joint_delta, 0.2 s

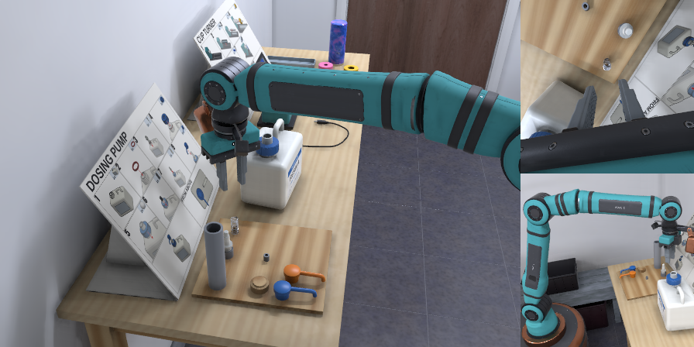R joints 3 13 85 0 82 29, 791 -35 152, 0 -1 -100, 52 85 0, 32. Camera 297 756 815, 39 -72 -57, -88 -47 -1

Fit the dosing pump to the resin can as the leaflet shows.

R499503536501460501500
